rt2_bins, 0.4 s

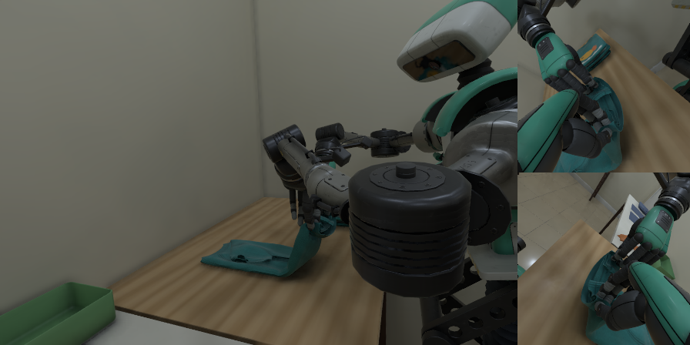R 376 -25 932, 2 5 -100, 3 100 5, 1, tips 16 42 122, 20 58 125, 4 57 125, -13 53 122, -27 55 109. L 383 102 933, 2 -5 -100, 4 100 -5, 0, tips 16 -44 121, 20 -59 124, 4 -57 123, -13 -55 121, -28 -58 109. Base. Camera 205 773 1160, 40 -90 -15, -92 -40 -6

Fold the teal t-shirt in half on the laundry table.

0 171 128 147 129 124 117 255 128 128 128 128 127 128 128 128 128 128 128 128 128 128 128 169 127 147 128 124 137 255 128 128 128 128 128 128 128 128 128 128 128 128 128 128 128 128 128 128
